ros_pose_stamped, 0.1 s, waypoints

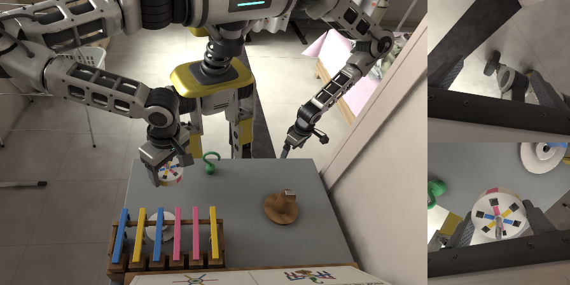R 276 -280 875, 0 0 -100, 43 -90 0, 77. L 219 250 642, 0 0 -100, 26 -97 0, 110. Base. Camera 642 -372 1405, -57 34 -74, 43 90 7
right_pose: {position: {x: 0.2760, y: -0.2799, z: 0.8748}, orientation: {x: -0.975, y: -0.222, z: -0.002, w: 0.001}}
right_gripper: {position: 0.0768}
left_pose: {position: {x: 0.2185, y: 0.2505, z: 0.6419}, orientation: {x: 0.991, y: 0.130, z: 0.000, w: 0.000}}
left_gripper: {position: 0.1100}
base: {forward: 0.0000, left: 0.0000, turn_left: 0.000}

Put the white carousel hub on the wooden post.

right_pose: {position: {x: 0.2900, y: -0.2637, z: 0.9154}, orientation: {x: -0.969, y: -0.247, z: -0.002, w: 0.001}}
right_gripper: {position: 0.0669}
base: {forward: 0.0000, left: -0.0001, turn_left: 0.000}
